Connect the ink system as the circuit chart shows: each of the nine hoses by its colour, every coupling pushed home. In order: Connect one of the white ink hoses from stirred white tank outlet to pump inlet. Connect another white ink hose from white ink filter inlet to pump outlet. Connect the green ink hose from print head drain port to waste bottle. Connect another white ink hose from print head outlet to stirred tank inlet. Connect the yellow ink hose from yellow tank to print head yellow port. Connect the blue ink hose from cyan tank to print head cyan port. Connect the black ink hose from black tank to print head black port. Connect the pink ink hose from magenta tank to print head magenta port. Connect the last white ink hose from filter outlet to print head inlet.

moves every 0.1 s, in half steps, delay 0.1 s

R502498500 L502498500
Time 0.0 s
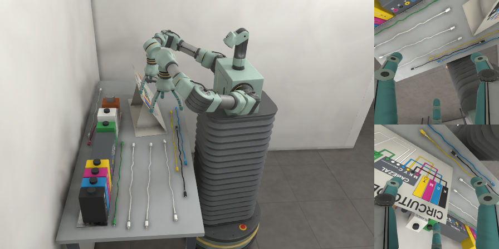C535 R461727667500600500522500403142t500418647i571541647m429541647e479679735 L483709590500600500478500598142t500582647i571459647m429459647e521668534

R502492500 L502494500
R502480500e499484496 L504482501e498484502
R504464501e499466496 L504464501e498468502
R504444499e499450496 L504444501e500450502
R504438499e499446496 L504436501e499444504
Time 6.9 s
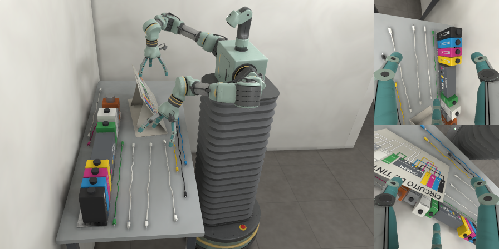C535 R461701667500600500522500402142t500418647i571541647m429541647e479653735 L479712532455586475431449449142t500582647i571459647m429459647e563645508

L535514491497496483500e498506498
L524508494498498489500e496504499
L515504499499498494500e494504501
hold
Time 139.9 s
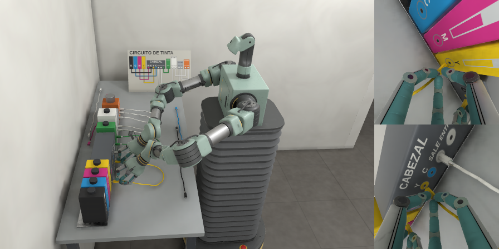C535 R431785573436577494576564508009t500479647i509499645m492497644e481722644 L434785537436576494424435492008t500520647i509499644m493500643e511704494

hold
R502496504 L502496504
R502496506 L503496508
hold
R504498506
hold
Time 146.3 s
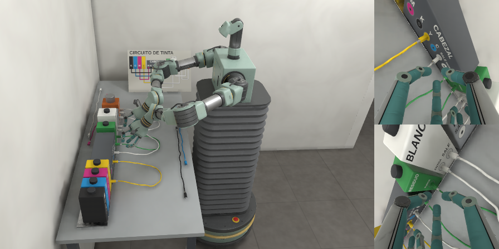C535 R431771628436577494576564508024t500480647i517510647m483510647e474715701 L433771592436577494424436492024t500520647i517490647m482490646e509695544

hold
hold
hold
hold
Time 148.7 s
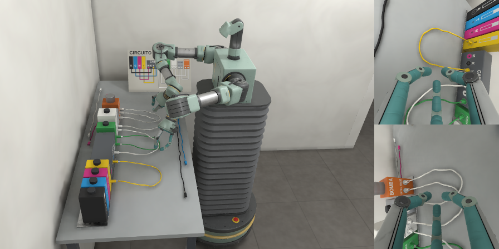C535 R468769689455577546553564445024t500480647i517510647m483510647e470691718 L480769586467577445461436434024t500520647i517490647m482490646e499688557

R569498577500546498500e503478514 L575496519498454500500
R569500575500546498500e503484518 L575500521498452500500
R569504571500544498500e503492518 L574504525498452500500
R569510567502544500500 L574512527500452500500
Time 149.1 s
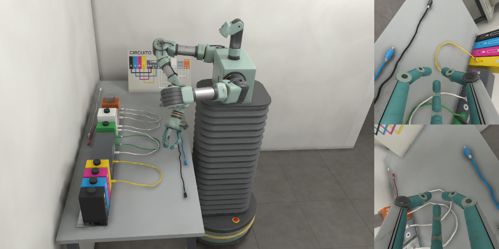C535 R480770702469577556537564433024t500480647i517510647m483510647e471687721 L493770589483576438480436426024t500520647i517490647m482490646e492684569

R568516561502544500500 L574516531500454500500
R570520557500546500500 L576522534500454498500
R570526553500546500500 L574526535500454498500
R566532551500542498500e499534536 L567530537500456498500
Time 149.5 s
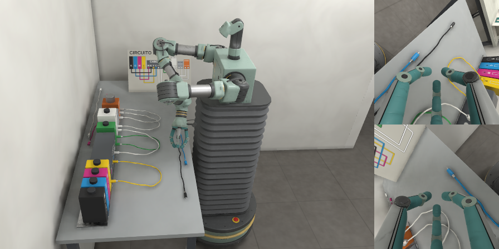C535 R490773711483577562520564426024t500480647i517510647m483510647e471688723 L504773594498577436498436424024t500520647i517490647m482490646e487685580

R550542536500532498500e500548526 L550540528500468500500
R530550522e498556522 L529548516500482500500
R513538509500508500500e501544512 L514538505
L506522500
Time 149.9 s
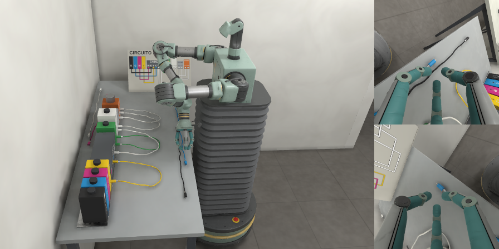C535 R497781716492577564510564424024t500480647i517510647m483510647e471696726 L510781597508576436509435424024t500520647i517490647m482490646e485693585

hold
hold
L502498500
R502498500
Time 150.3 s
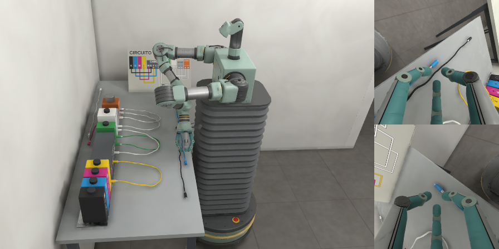C535 R497782716492577564510564424024t500480647i517510647m483510647e471697727 L511782597508576436509436424024t500520647i517490647m482490646e485694585

hold
R500498498 L500498500
R498500496 L498500498
hold
hold
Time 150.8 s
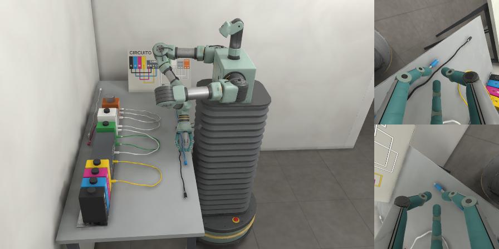C535 R496782715492577564510564424024t500480647i517510647m483510647e471697727 L510782597508576436509436424024t500520647i517490647m482490646e485694584

hold
hold
R503514512 L506514496
R502530524500502500500 L511530491e508546478
R502542532 L515546487e513570465
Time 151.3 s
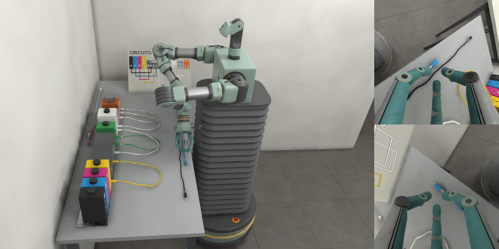C535 R496784717492577564510564424024t500480647i517510647m483510647e471699728 L511784596508576436509435424024t500520647i517490647m482490646e485696584

R500544532500504500500 L513548487e515570465
R500538522 L511546491e516568469
R501530514 L507540492e518562471
R502520504500500502500 L501526492
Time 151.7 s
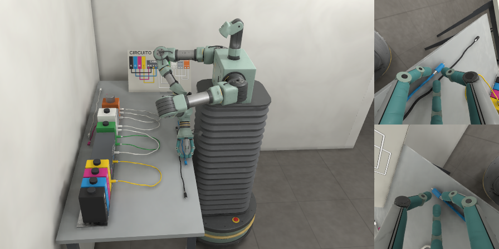C535 R496791721494577564508564424024t500480647i517510647m483510647e472706733 L512792595508576436509435424024t500520647i517490647m482490646e488708578

R502514502 L497514490
R502512500 L495506490
R502512500 L497506490
R502514500 L498510494
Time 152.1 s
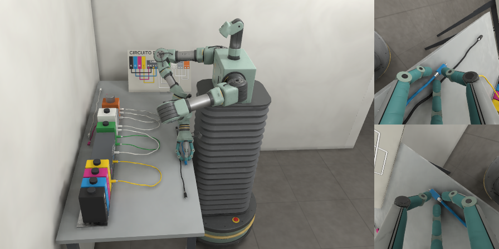C535 R496794722493577564508564424023t500480647i517509646m483509646e472708733 L511795593508576436509436424022t500520647i517492646m484491646e489711575

R502514500 L500512494
R502514500 Li500497501m499498502
Li500495502m498496503
Ri501506502m499506502 L502508494i501494502m498495503
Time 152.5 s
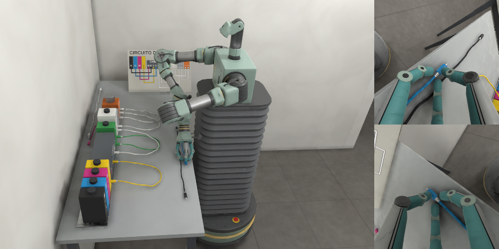C535 R496795721493577564508564424020t500480647i516505645m483505645e473710733 L511795593507577436509436424020t500520647i516495645m485494645e489711575

Ri502507502m498507502 Li501493502m497493503
Ri502508503m498508503 Li502492503m497492503
Ri502509503 Li489502500m511503499
Rm498509503 Li482506491m518507491
Ri503510504m497510504
Ri503511504m497511504 Li492501495m511503493
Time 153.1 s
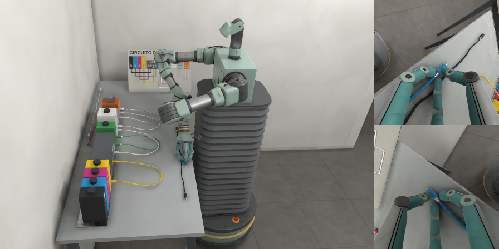C535 R496795721493576564508564424020t500480647i517505645m484505645e473710733 L511796592507577436509436424009t500520647i509499643m492499643e490712575

R502506504i503512504m497512504 Li491499497m511502494
Ri503513504m496513504 Lm512502494
Ri503514504m496514504 Li490499497m512503494
Ri503515504m496515504
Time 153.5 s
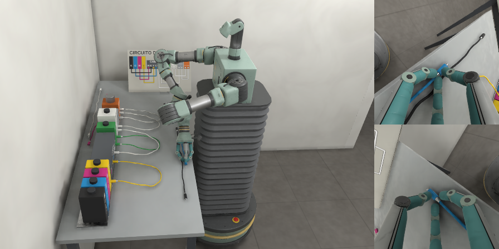C535 R496795721493576564508565424020t500480647i517505645m484505645e472709733 L511796592507577436509436424009t500520647i509498643m492499643e490712575

Ri503516504m496516504
Ri503516504m495517504
Ri504517504m495517504
Ri504518504m495518504
Ri504518504m495519504
Ri504519504
Ri493500501m506501501
Ri483492492m517492492
